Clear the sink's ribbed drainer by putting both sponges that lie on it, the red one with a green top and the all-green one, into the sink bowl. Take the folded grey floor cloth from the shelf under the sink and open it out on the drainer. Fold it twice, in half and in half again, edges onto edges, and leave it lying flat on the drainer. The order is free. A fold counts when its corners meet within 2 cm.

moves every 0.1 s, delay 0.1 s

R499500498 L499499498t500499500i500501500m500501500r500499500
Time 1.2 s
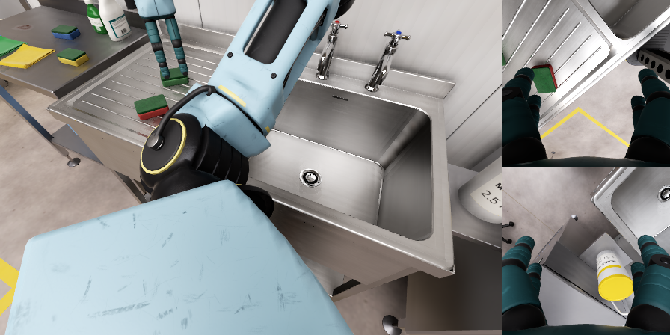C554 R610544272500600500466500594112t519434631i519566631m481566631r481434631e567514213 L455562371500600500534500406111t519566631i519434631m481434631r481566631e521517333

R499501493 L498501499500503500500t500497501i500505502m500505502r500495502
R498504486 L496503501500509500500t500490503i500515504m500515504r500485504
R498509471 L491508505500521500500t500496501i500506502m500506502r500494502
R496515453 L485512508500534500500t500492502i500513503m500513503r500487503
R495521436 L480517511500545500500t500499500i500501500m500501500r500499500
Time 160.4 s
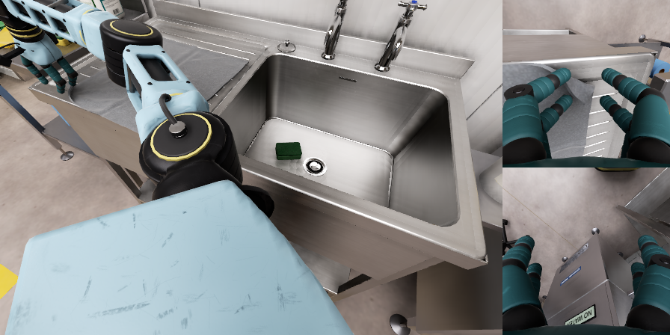C553 R606569207500600500466500594112t519434631i519566631m481566631r481434631e570518140 L367587391472595515415468542031t519524631i519476631m481476631r481524631e449550349

L500489501484543511500t500494499i500509498m500509498r500491498
L500493501482547512500t500502501i500497501m500498501r500502501
L501495501482549513500m500497501r500503501
L501496501482549513500
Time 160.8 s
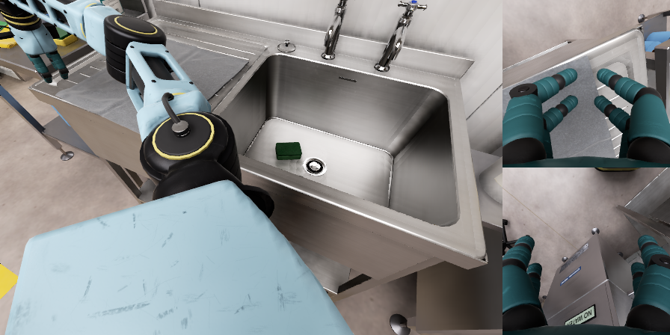C553 R606569208500600500466500594112t519434631i519566631m481566631r481434631e570518141 L367583391468594513446471579023t519520631i519481630m481481630r481519630e451550350

L501496502481549513500t500501500
L501497502481548512500
L500497501482546512500
L500497501484541510500
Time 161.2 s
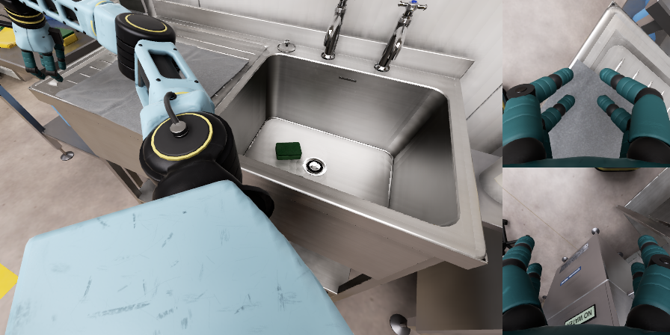C553 R606569207500600500466500594112t519434631i519566631m481566631r481434631e570518140 L367582392462592513497485599028t519522631i519478631m481478631r481522631e455550352

L500497500488532508500
L500498500492521506500
L500499499496512503500
hold
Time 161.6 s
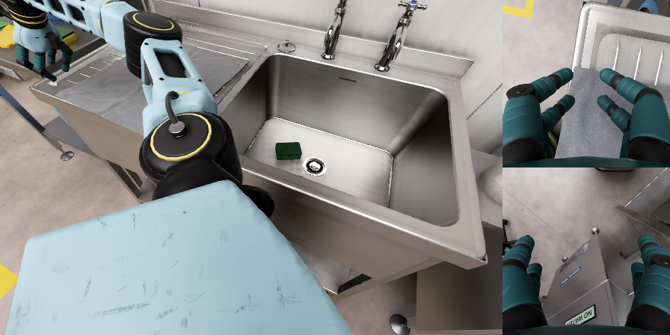C553 R606569207500600500466500594112t519434631i519566631m481566631r481434631e570518140 L367582393459590515532499595028t519522631i519478631m481478631r481522631e457550353

hold
L499499499500500500500
hold
hold
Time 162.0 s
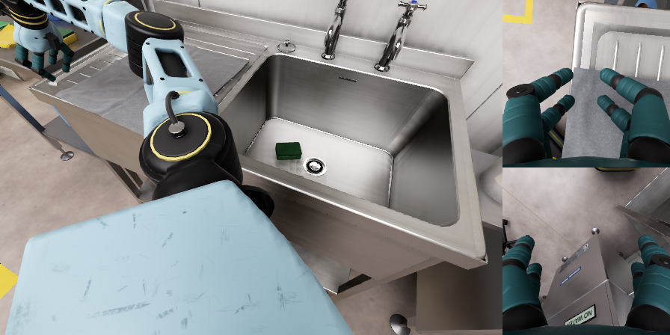C553 R606569207500600500466500594112t519434631i519566631m481566631r481434631e570518140 L367582393459590515534500594028t519522631i519478631m481478631r481522631e457550353

hold
L498506500499502501500
L495514502498504503500
L491524505497508505500
L489531507497510507500
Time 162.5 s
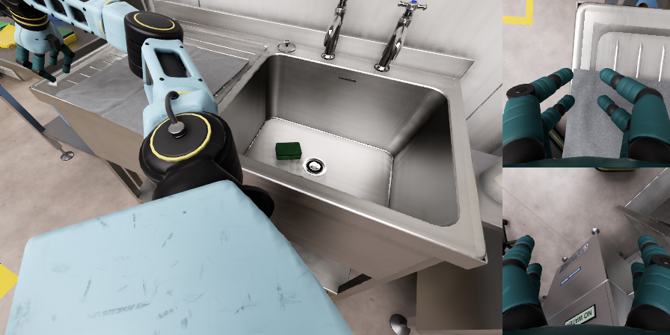C553 R606569207500600500466500594112t519434631i519566631m481566631r481434631e570518140 L366584393458589515536502593028t519522631i519478631m481478631r481522631e457550353

L489531507497510507500
L491526506497508506500
L494517503498505504500
hold
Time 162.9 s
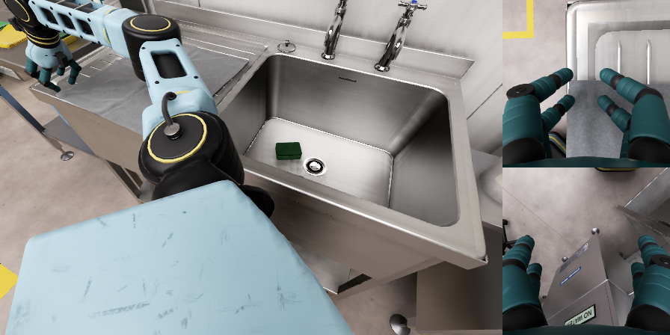C553 R606569207500600500466500594112t519434631i519566631m481566631r481434631e570518140 L363593396453587516545508589028t519522631i519478631m481478631r481522631e457551353

hold
hold
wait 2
L499501499
L499504499
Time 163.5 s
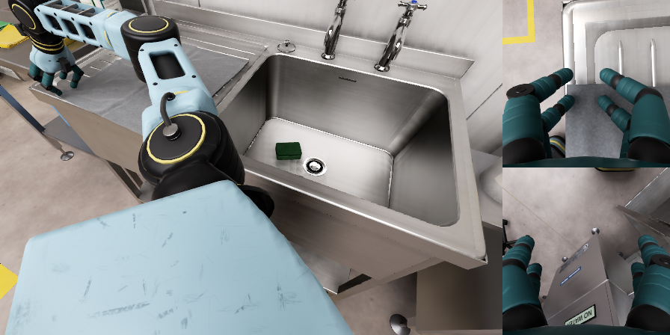C553 R606569207500600500466500594112t519434631i519566631m481566631r481434631e570518140 L362595396452586516546509588028t519522631i519478631m481478631r481522631e457551353

L499506499
L500506499
L500506499
L500507499
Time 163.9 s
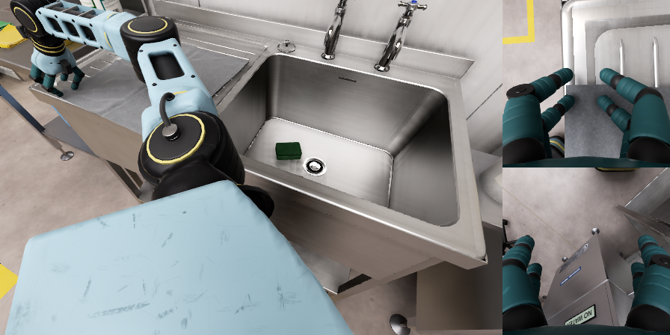C553 R606569207500600500466500594112t519434631i519566631m481566631r481434631e570518140 L362596396452586516546509588028t519522631i519478631m481478631r481522631e457551353

L500499499
hold
L499499500r500501500
hold
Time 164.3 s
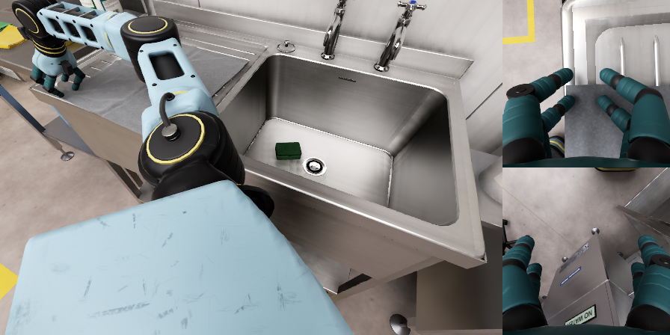C553 R606567205500600500466500594112t519434631i519566631m481566631r481434631e569517138 L362595395453586516547509588028t519522631i519478631m481478631r481522631e456550351

hold
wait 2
L499501499t500495500i500505500m500504500r500496500
hold
Lt500495500m500505500r500495500
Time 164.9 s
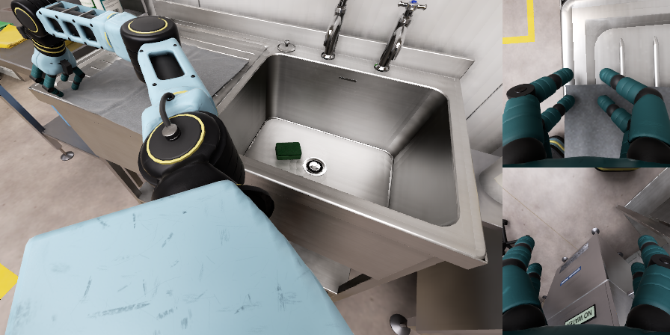C553 R606569207500600500466500594112t519434631i519566631m481566631r481434631e570518141 L362596396452586516546509588024t519520631i519480631m481479631r481521631e456551353

Lt500495500i500505500m500505500r500495500
Lt500495500i500505500r500495500
Lt500495500m500505500r500495500
Lt500495500i500505500m500505500r500495500
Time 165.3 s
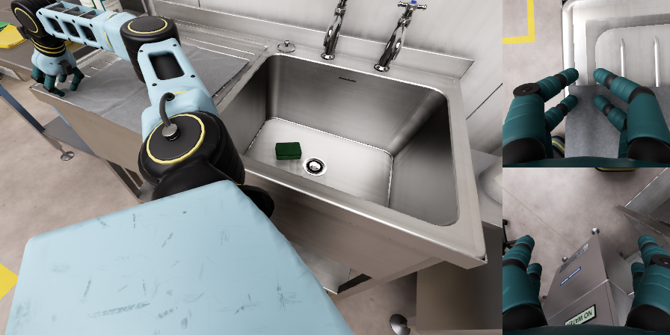C553 R606569208500600500466500594112t519434631i519566631m481566631r481434631e570518141 L362596396452586516546509588012t519514631i519485631m481482631r481516631e456551353

Lt500495500i500505500m500505500r500495500
Lt500495500i500505500m500505500r500495500
Lt500495500i500505500m500505500r500495500
Lt500495500i500505500m500505500r500495500
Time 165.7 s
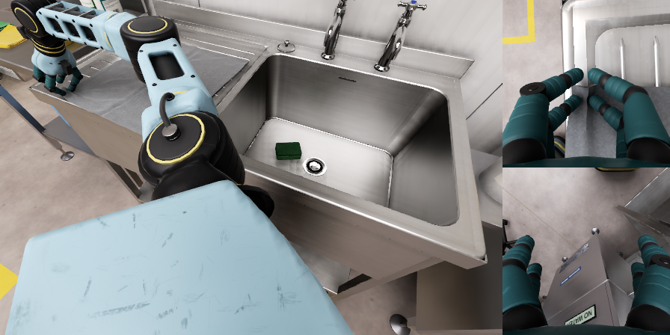C553 R606569208500600500466500594112t519434631i519566631m481566631r481434631e570518141 L362596396452586516546509588001t519508631i519491631m481487631r481511631e456551353

Lt500495500i500505500m500505500r500494500
L499500500t500494500i500505500m500505500r500494500
L499492500501501500500t500495499i500507499m500501499r500493499
L499484500i500508499r500492499
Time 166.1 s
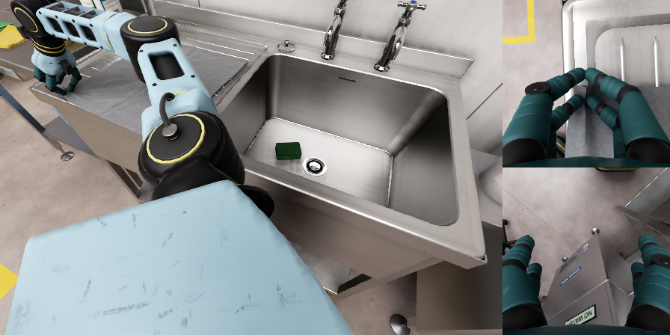C553 R606567205500600500466500594112t519434631i519566631m481566631r481434631e569517138 L362594394453586516547509588000t519504633i519492633m481489632r481508633e456550351

L499476500t500493497i500509496m500508497r500492496
L500472499t500489495i500516492m500516494r500486493
L500478498t500484491i500522487m500523489r500480488
Lt500483491i500523487m500523489r500478488
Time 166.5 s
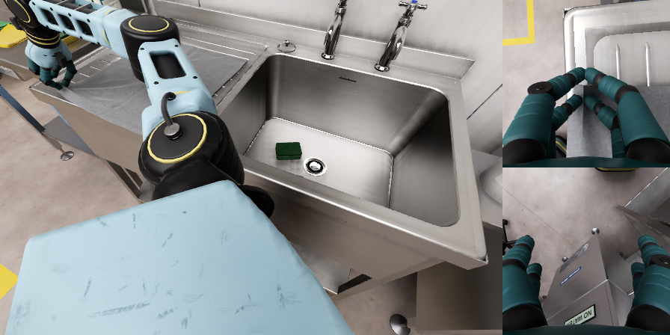C553 R606569207500600500466500594112t519434631i519566631m481566631r481434631e570518140 L362589396453586517547509588000t519504633i519493633m481488632r481506632e456551353

L500495499t500484491i500523487m500523489
hold
hold
hold
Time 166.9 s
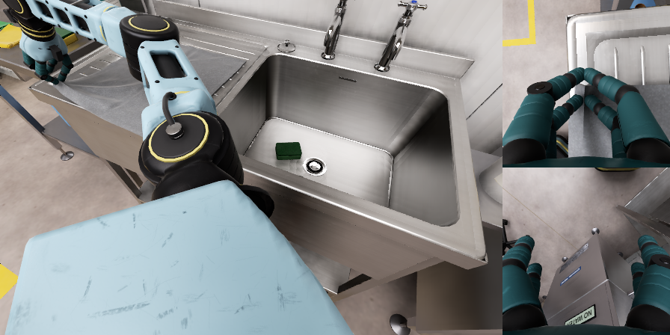C553 R606569208500600500466500594112t519434631i519566631m481566631r481434631e570518140 L362587396453586517547508588000t519503632i519493633m481489632r481506632e456551353

hold
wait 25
L504495498500501500500
L510490496499502499500
L521480494498504499500
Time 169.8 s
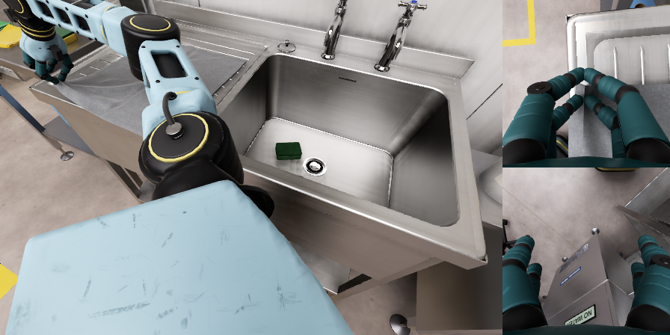C553 R606569207500600500466500594112t519434631i519566631m481566631r481434631e570518140 L363586396453586517548509587000t519503632i519493633m481489632r481506632e457550353

L531471491497506499500
L541466489496508499500
L548464486496509499500
L554465483494512498500
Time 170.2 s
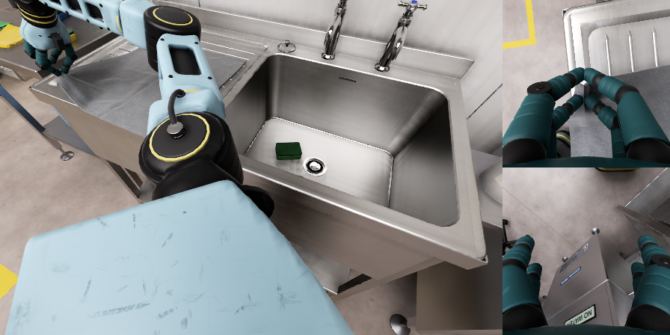C553 R606569207500600500466500594112t519434631i519566631m481566631r481434631e570518140 L374577393455587518554511583000t519503632i519493633m481489632r481506632e468548357

L559466479493515498500
L563470476491517498500
L565475474491518498500
L565484472491518497500
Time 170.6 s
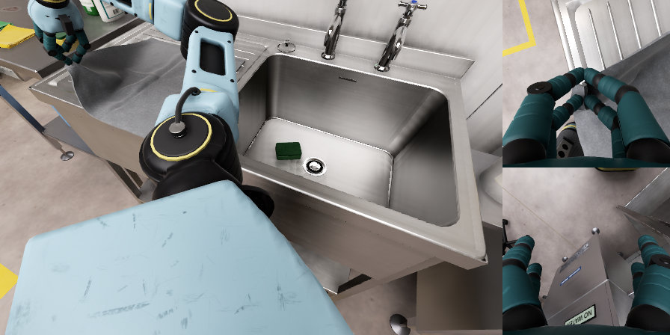C553 R606569207500600500466500594112t519434631i519566631m481566631r481434631e570518140 L393568387458589519568516572000t519503632i519493633m481489632r481506632e485547358

L563494470490518497500
L559506469490518497500
L554516469490518497500e547510490
L550524470491518497500
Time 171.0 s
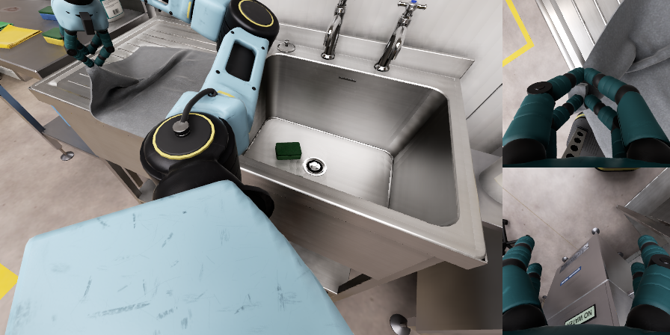C553 R606569207500600500466500594112t519434631i519566631m481566631r481434631e569518140 L412568378463591518580521556000t519503632i519493633m481489632r481506632e501548356

L548529470491517497500
L546530471491517497500
L543529472491515497500
L535523477492513497500
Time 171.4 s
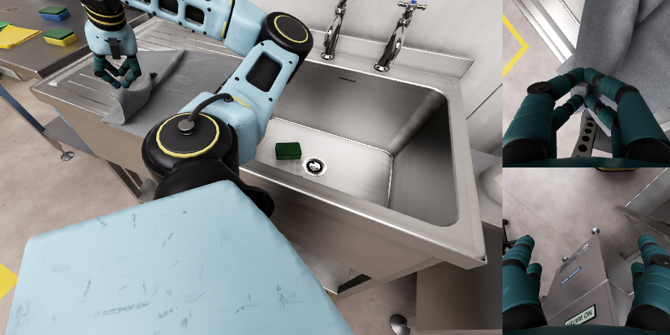C553 R606569207500600500466500594112t519434631i519566631m481566631r481434631e569518140 L427577369468593517590524538000t519503632i519493633m481489632r481506632e515552351

L525518483494509498500
L514510489
L506505494498503499500
hold
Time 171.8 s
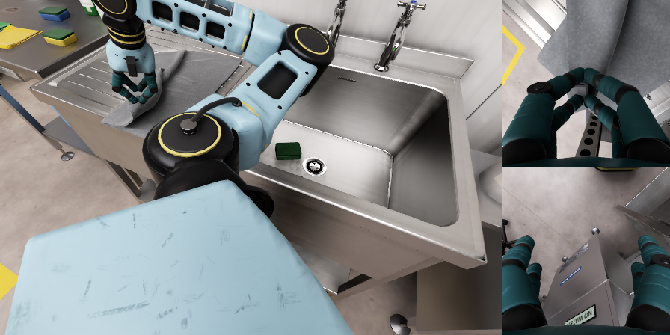C553 R605567205500600500466500594112t519434631i519566631m481566631r481434631e568517138 L434579363471595515593524529000t519503632i519493633m481489632r481506632e521552345

hold
hold
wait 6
L502504497
L505508494
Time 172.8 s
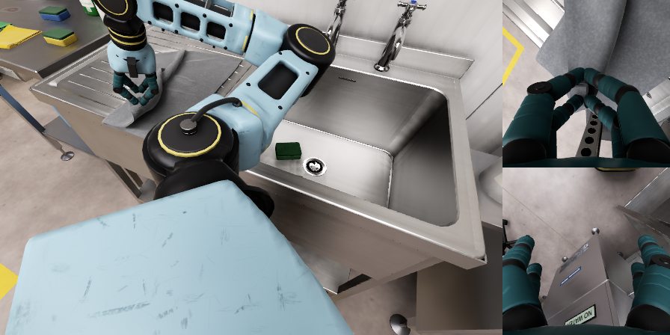C553 R606567204500600500466500594112t519434631i519566631m481566631r481434631e568517138 L434580363472595514593524528000t519503632i519493633m481489632r481506632e521552345

L510516489
L513522485
L514525484e519514485
L512524486
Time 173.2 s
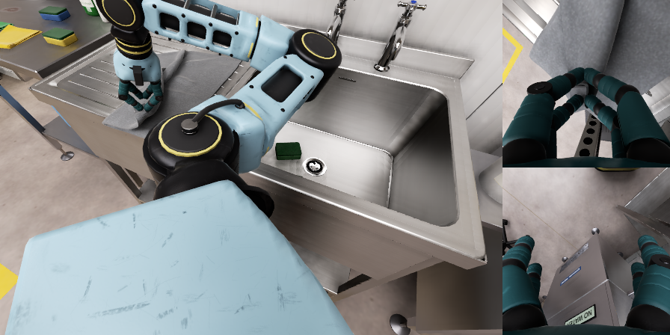C553 R606569207500600500466500594112t519434631i519566631m481566631r481434631e569518140 L437586362471595515593524529000t519503632i519493633m481489632r481506632e526556344

L508519490
L505514494
hold
hold
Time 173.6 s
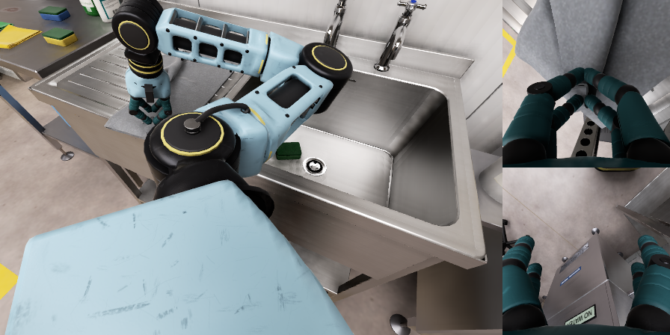C553 R605567205500600500466500594112t519434631i519566631m481566631r481434631e568517138 L440591357471595515593524528000t519503632i519493633m481489632r481506632e529557339

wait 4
L499500500
hold
hold
Lt500488493i500520489m500519490r500482489
Lt500501497i500505495m500506496r500496495
Lt500516499i500488498m500491499r500513499
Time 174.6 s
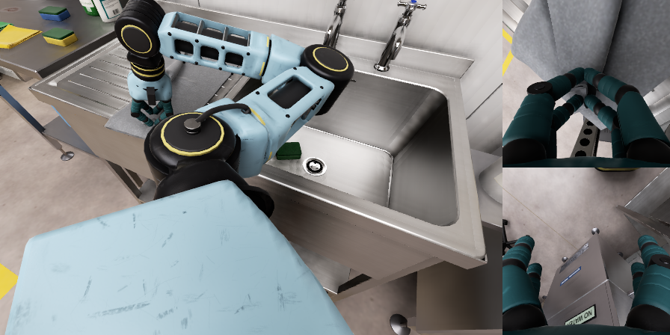C553 R605567204500600500466500594112t519434631i519566631m481566631r481434631e568517138 L440591357472595514593524528000t519503632i519493632m481489632r481506632e529557339

Lt500521500i500482499m500486500r500518499
Lm500484501r500520500
Lm500491500r500511500
Lr500504500
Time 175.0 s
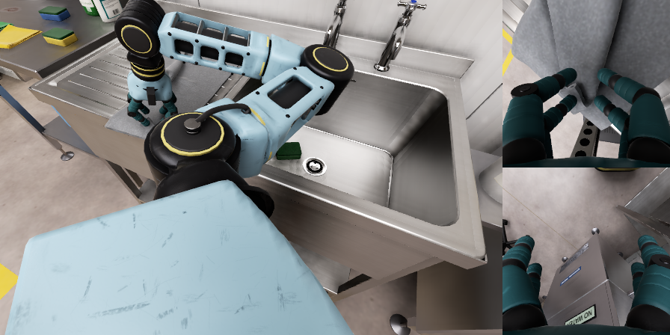C553 R605567204500600500466500594112t519434631i519566631m481566631r481434631e568517138 L440591357472595514593524528030t519524631i519478631m481476631r481524631e529557339

hold
L499497499
L499490499500499500500
L498480501501498499500t500497499i500503499m500503499r500497499
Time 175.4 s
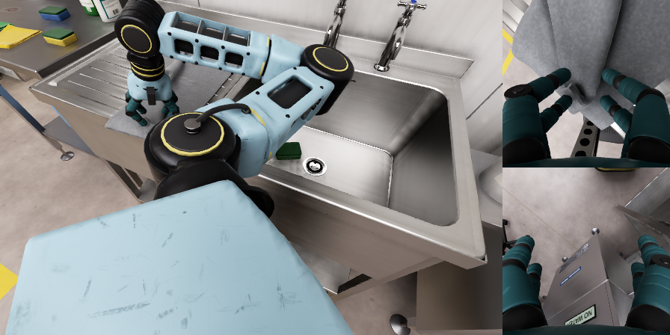C553 R605567204500600500466500594112t519434631i519566631m481566631r481434631e568517138 L440590357472595514593524528034t519525631i519475631m481475631r481525631e529557339

L497468503501495497500t500493498i500510498m500509498r500491498
L494463508503489492500t500497500i500503500m500503500r500497500
L490464513506480486500t500494499i500509498m500509498r500491498
L488471515507476483500t500502501i500497501m500498501r500502501e469462520
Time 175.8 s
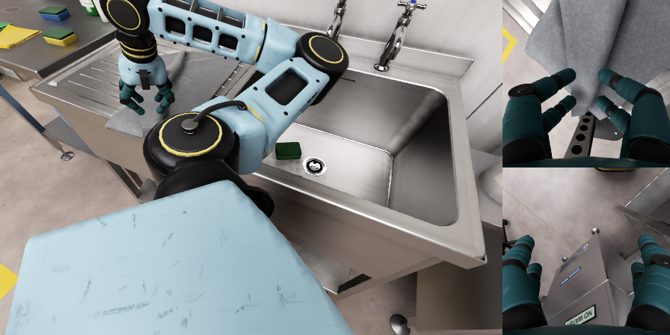C553 R605567204500600500466500594112t519434631i519566631m481566631r481434631e568517138 L439580359476596514591517538022t519520630i519481630m481480630r481519630e523551344

L489480513507478484500i500496501r500503501e472465515
L492487509505484488500e482472508
Le490486504
hold
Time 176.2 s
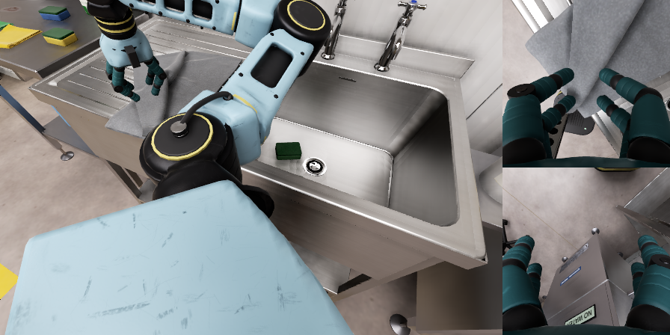C553 R606569207500600500466500594112t519434631i519566631m481566631r481434631e569518140 L437577365488598516582501557028t519522631i519478631m481478631r481522631e516544350

L499499500
hold
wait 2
L495499507502501501500
L490499518504502502500
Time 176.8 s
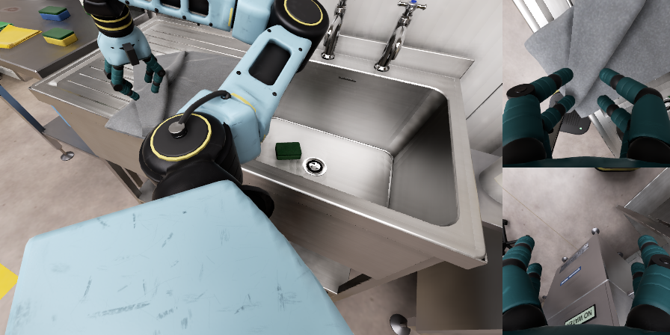C553 R606567204500600500466500594112t519434631i519566631m481566631r481434631e568517138 L437575363488598517582500557028t519522631i519478631m481478631r481522631e516542348

L480498537507504503500
L472498554511505505500
L464498567514507507500
L460499575516508508500
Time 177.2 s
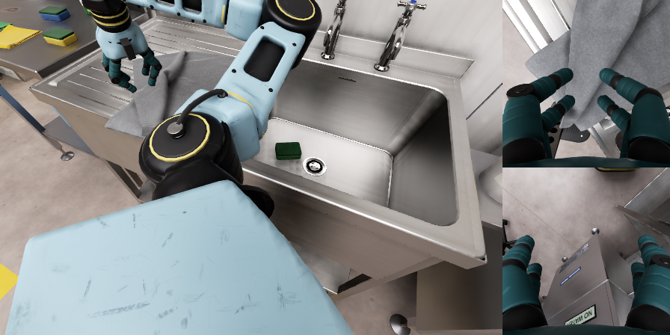C553 R605567205500600500466500594112t519434631i519566631m481566631r481434631e568517138 L431575375486596524584499554028t519522631i519478631m481478631r481522631e510540350

L459501579517508509500
L459504581517509509500
L459507582518509509500
L459510581518509509500
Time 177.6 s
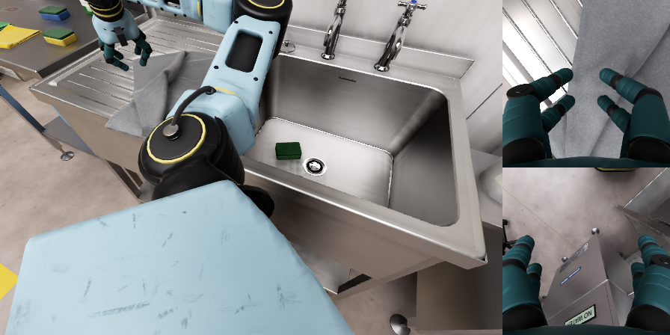C553 R606569207500600500466500594112t519434631i519566631m481566631r481434631e569518140 L418577402481590540589499546028t519522631i519478631m481478631r481522631e497541356

L461512579518508508500
L463512574518508508500
L470510559515507507500
L478507543512505505500
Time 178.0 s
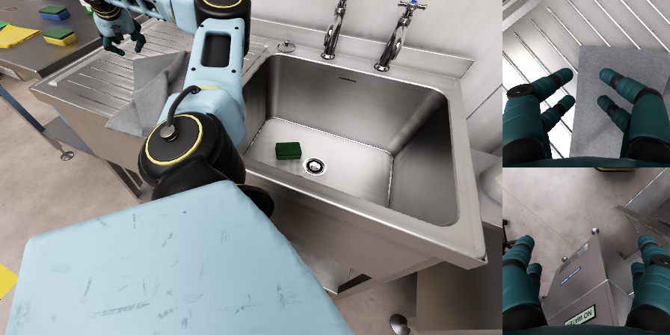C553 R606569207500600500466500594112t519434631i519566631m481566631r481434631e569518140 L406581427478580556593499537028t519522631i519478631m481478631r481522631e481544358

L487503525
L494500512505501502500
hold
L499499500
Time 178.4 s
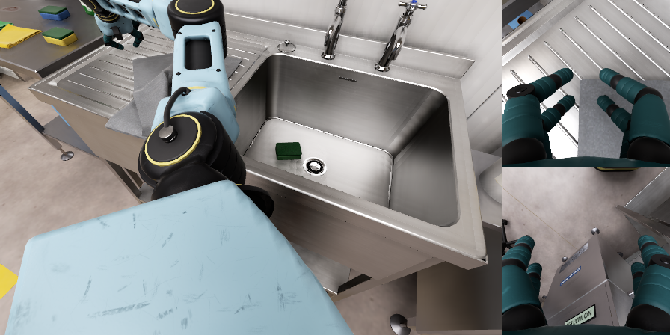C553 R606569207500600500466500594112t519434631i519566631m481566631r481434631e570518140 L402582436478575562594499534028t519522631i519478631m481478631r481522631e477545358

hold
hold
L499505502500500500500
L500512506499500500500
